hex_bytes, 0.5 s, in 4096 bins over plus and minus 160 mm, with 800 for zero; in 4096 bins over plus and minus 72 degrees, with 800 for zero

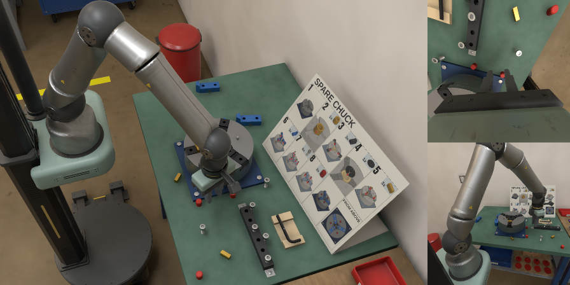R 13 1032 653, 0 100 0, -77 0 -64, 25. Base. Camera 1140, 1 78 63, 100 -1 0

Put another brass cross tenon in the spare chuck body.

D21A75A098007FE662C63800800800
